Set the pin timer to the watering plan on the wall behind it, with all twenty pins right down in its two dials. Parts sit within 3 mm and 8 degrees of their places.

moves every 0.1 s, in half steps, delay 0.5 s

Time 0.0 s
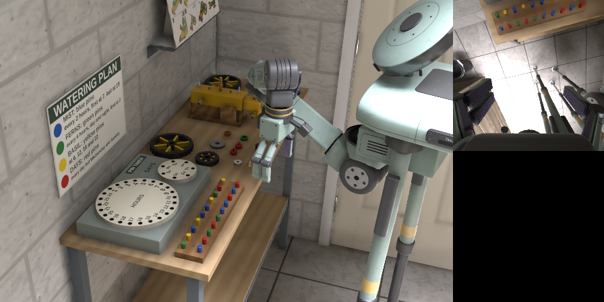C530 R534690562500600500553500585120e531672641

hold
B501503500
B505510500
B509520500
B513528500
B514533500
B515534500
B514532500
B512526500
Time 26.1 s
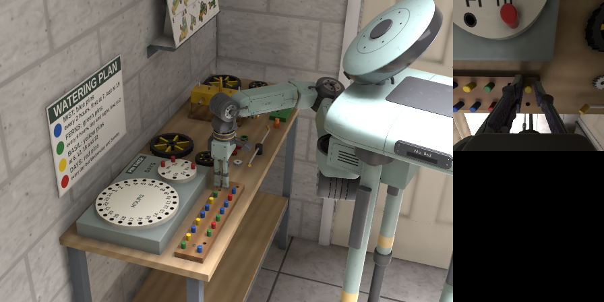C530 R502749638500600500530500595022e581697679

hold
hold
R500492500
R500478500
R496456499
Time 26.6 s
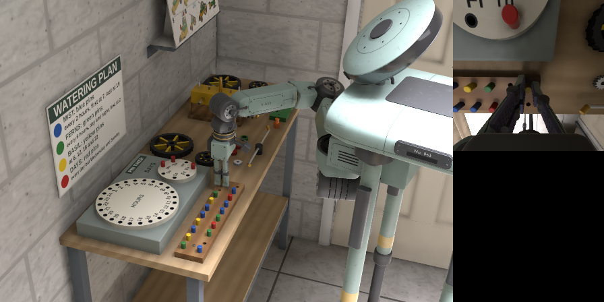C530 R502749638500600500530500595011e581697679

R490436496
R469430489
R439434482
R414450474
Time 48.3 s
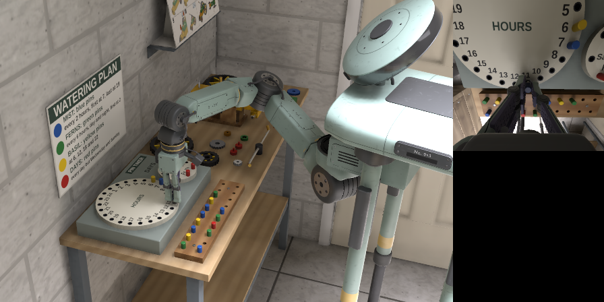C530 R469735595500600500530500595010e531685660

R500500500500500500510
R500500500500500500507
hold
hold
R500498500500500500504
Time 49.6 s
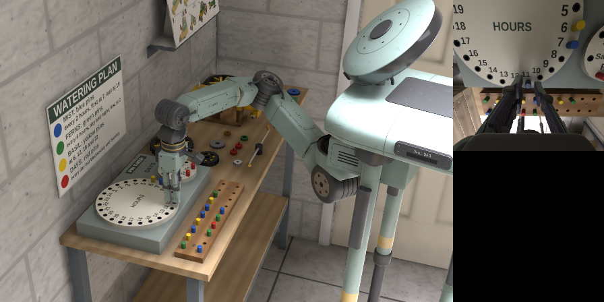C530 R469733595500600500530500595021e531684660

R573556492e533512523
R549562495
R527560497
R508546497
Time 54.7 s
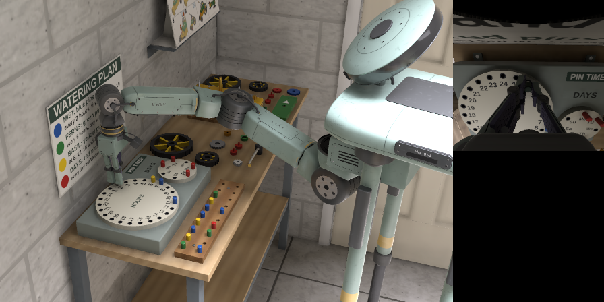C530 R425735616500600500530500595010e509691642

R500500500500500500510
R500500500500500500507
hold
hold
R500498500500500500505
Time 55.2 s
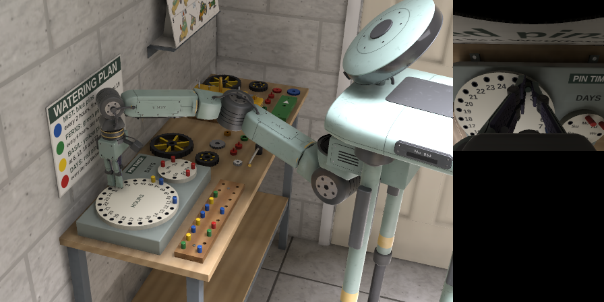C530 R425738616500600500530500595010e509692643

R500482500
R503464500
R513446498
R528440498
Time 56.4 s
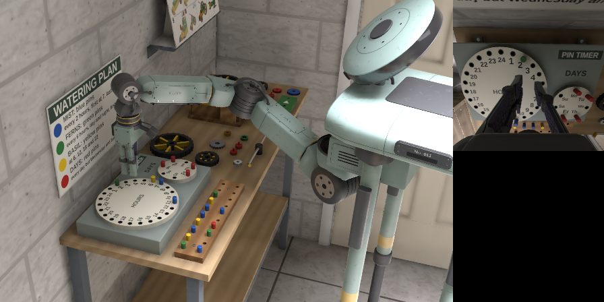C530 R439726615499600501530500595022e518685649

R603514494
R603518494e573502534
R597530494
R586544495
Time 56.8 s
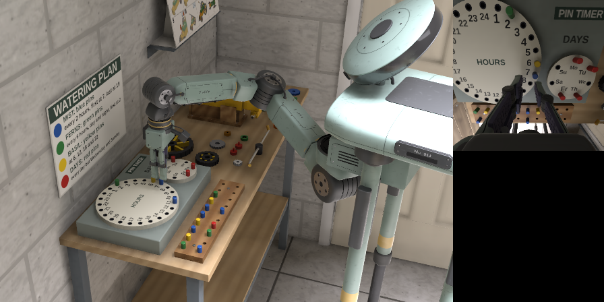C530 R461728614499600501530500595022e533685661

R564562497
R537570497
R515564497
R504546498
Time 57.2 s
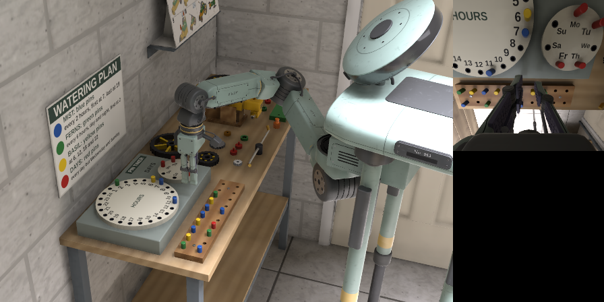C530 R482731613499600501530500595022e548685670

R501526498
R500514500
hold
hold
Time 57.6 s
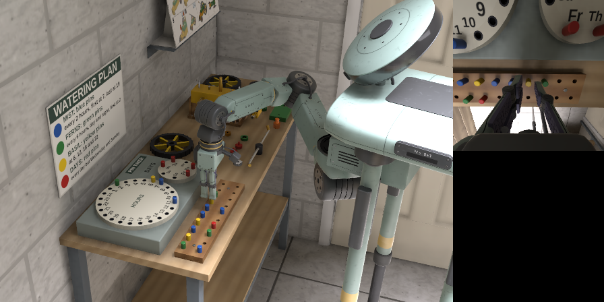C530 R494744612500600500530500595022e558690675

hold
R500500500500500500478
hold
hold
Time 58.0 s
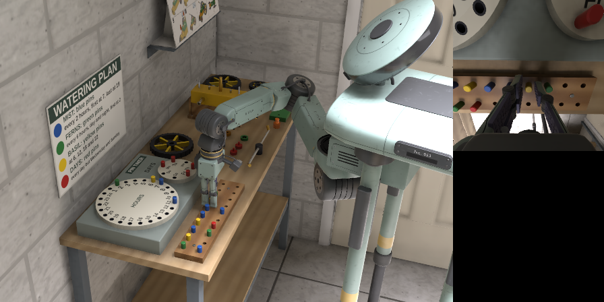C530 R494749612500600500530500595022e557693676

hold
hold
hold
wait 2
R500490500
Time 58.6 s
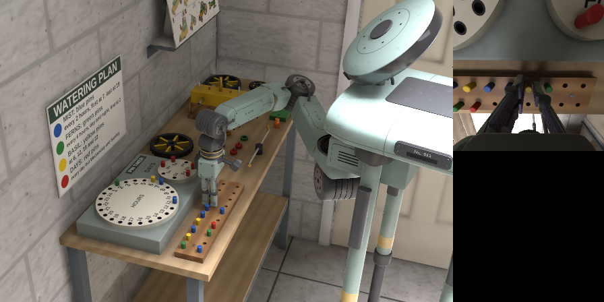C530 R494749612500600500530500595012e557693676

R500476500
R496456499
R487438497
R467430490500500500500
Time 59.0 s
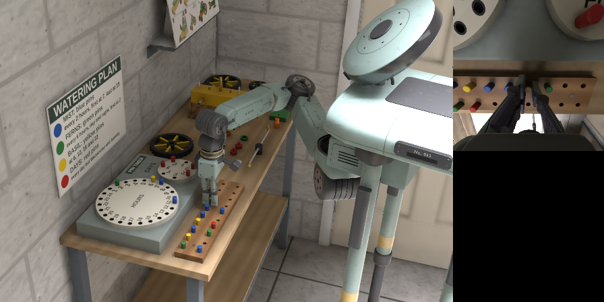C530 R494749612500600500530500595010e557693676

R436434482
R410450475
R397474472e416476454
R393488471
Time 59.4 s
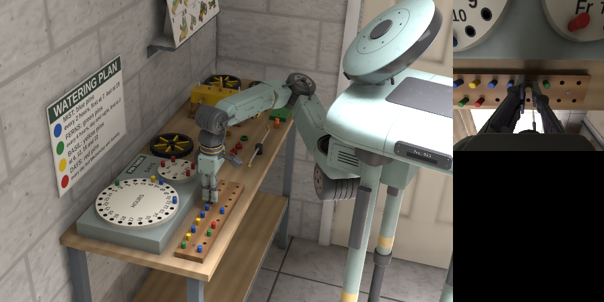C530 R493744612500600500530500595010e557691675

R390496468
R390500468
R389500470
R387500471
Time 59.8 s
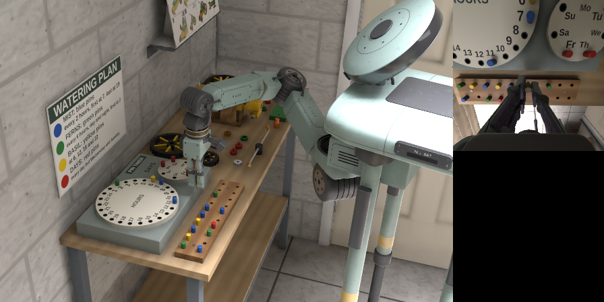C530 R481731608501600500530500595010e546685669

R390500471
R389500470
R389502470
R399508473
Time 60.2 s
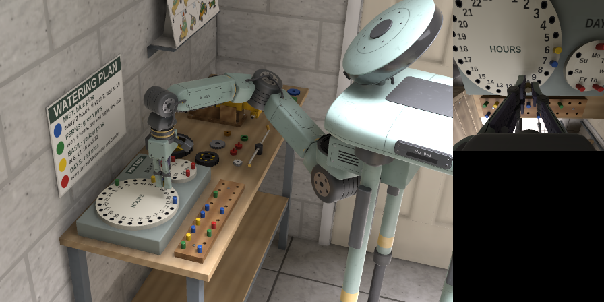C530 R459729602501600500530500595010e528683657

R415516476
R444520486
R471522494
R492520501
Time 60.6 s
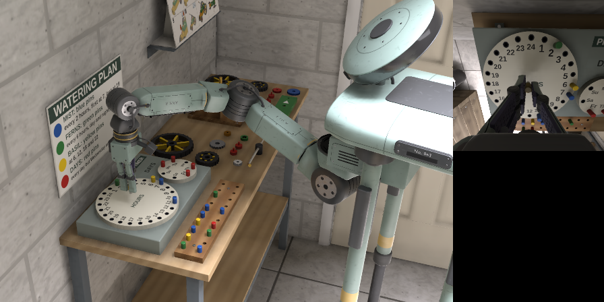C530 R435728596501600499530500595010e511685641

R499512502
hold
hold
hold
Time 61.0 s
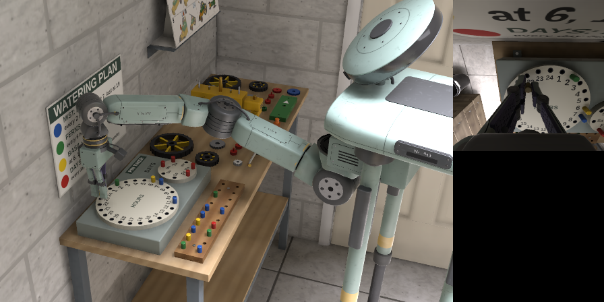C530 R418730591501600500530500595010e500689623

hold
R499504502
R500508500
R500512500
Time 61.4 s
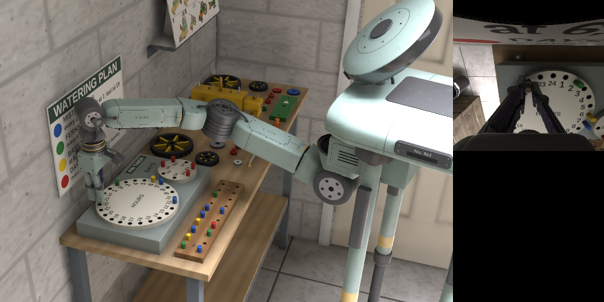C530 R417733591500600500530500595010e499690623

R500516500
R500518503
R500522500
hold
hold
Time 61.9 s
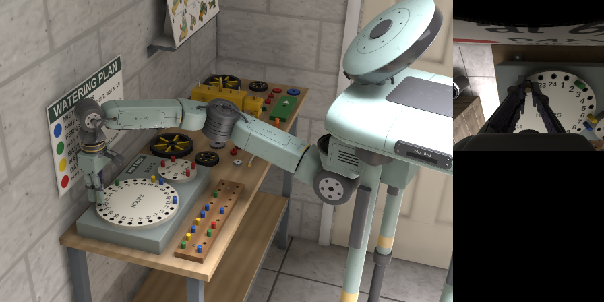C530 R417734591500600500530500595010e499690623

R500500500
hold
R500500500500500500510
R500500500500500500507
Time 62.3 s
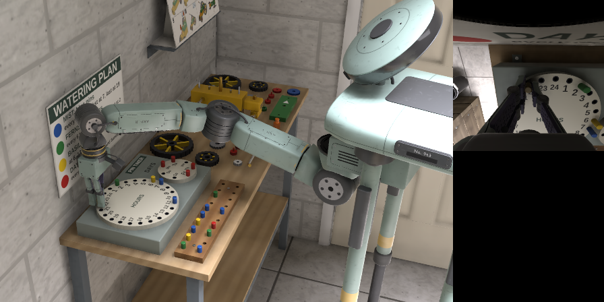C530 R417738591500600500530500595010e499692624

hold
hold
R500498500500500500505
R500482500
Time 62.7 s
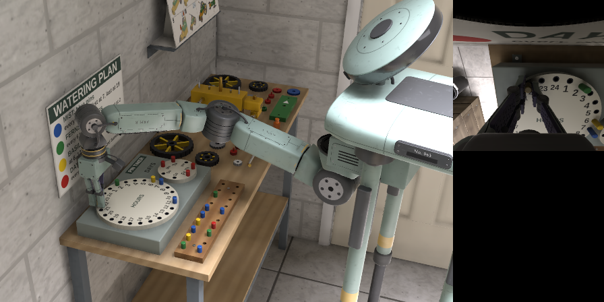C530 R417738591500600500530500595010e499692624

R504466498
R526460488
R551464475
R575476462
R593488454
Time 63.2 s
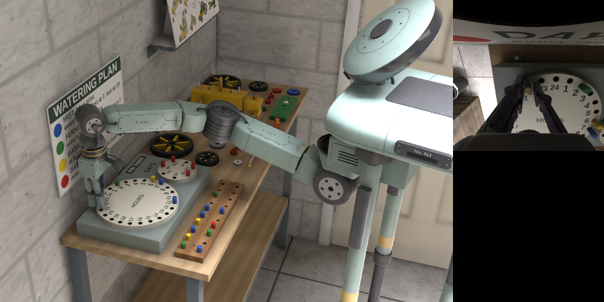C530 R417738591500600500530500595017e499692624

R601498450
R601504450
R603504449e531480532
R601504450
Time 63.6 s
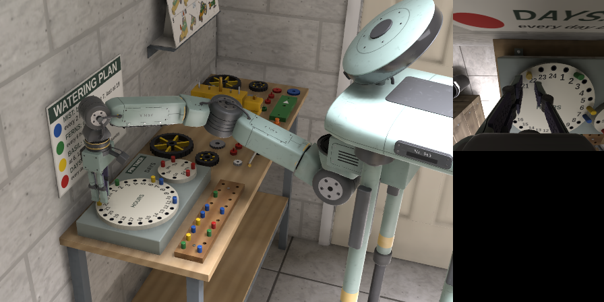C530 R422730588500600500530500595022e502688627

R603506449
R601510450
R597526452e500522516
R588542457e490538512
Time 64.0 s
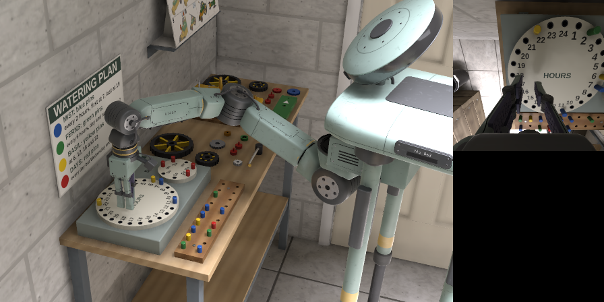C530 R442729578499600501530500595022e509684637

R562560469
R537570482
R516564490
R504546495
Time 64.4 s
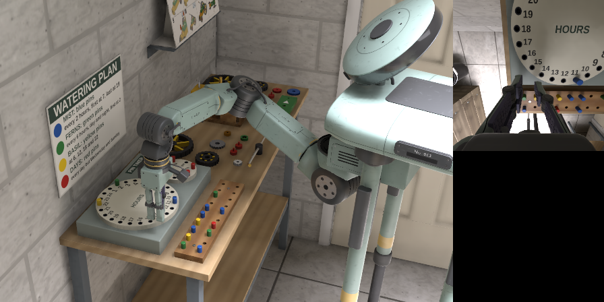C530 R463731568499600501530500595022e514680642

R501528498
R500514500
hold
hold
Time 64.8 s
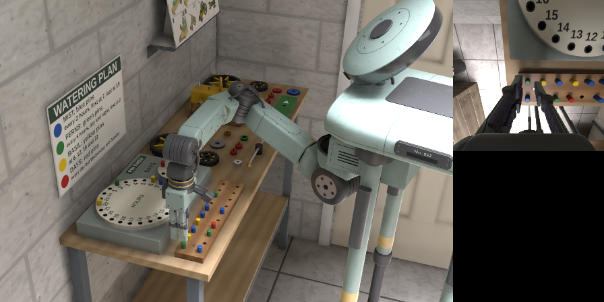C530 R477742561499600501530500595022e512687644

hold
R500500500500500500478
hold
hold
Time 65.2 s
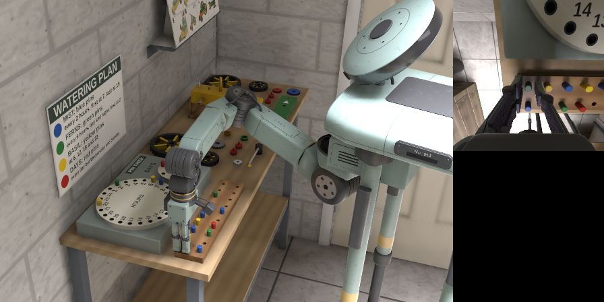C530 R478749560500600500530500595022e511690644

hold
hold
hold
R500490500
R500476500
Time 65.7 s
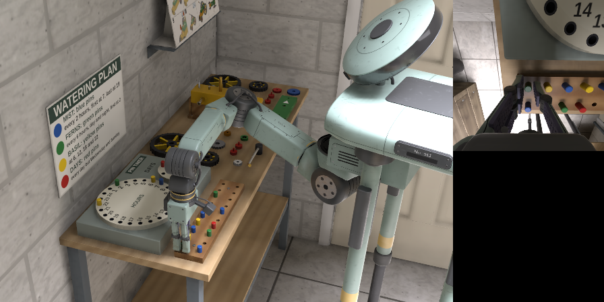C530 R477749561500600500530500595015e512690644

R496456502
R489438504
R471430509
R449436516
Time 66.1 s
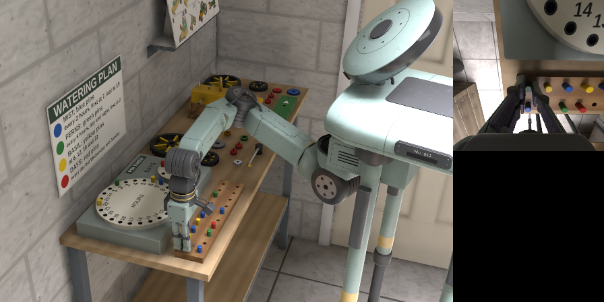C530 R477749560500600500530500595011e511690644

R429452523
R415470527
R411486529
R411494529
